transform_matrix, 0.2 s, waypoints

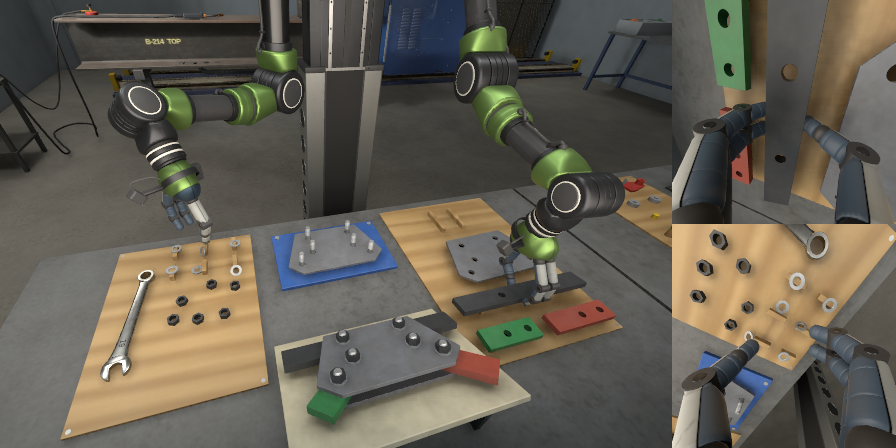R 354 -450 108, 0 0 -100, -82 -58 0, 55, tips 0 -37 146, 12 35 146, -12 35 146. L 626 175 34, 31 -2 -95, -95 1 -31, 33, tips 0 27 144, 12 -23 146, -12 -23 146. Base. Camera 909 -327 537, -73 24 -63, 29 96 4
right matrix: 0.575 -0.818 -0.001 0.354 -0.818 -0.575 -0.004 -0.450 0.003 0.003 -1.000 0.108; gripper: 0.055; thumb: 0.000 -0.037 0.146; index: 0.012 0.035 0.146; middle: -0.012 0.035 0.146
left matrix: -0.012 -0.952 0.307 0.626 -1.000 0.007 -0.018 0.175 0.015 -0.307 -0.952 0.034; gripper: 0.033; thumb: 0.000 0.027 0.144; index: 0.012 -0.023 0.146; middle: -0.012 -0.023 0.146
base: 0.000 0.000 0.000

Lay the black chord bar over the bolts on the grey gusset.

right matrix: 0.575 -0.818 -0.001 0.354 -0.818 -0.575 -0.003 -0.451 0.002 0.003 -1.000 0.107; thumb: 0.000 -0.036 0.146; index: 0.012 0.035 0.147; middle: -0.012 0.035 0.147
left matrix: -0.013 -0.934 0.357 0.616 -1.000 0.006 -0.021 0.172 0.017 -0.358 -0.934 0.075; gripper: 0.018; thumb: 0.000 -0.017 0.117; index: 0.012 0.013 0.128; middle: -0.012 0.014 0.128
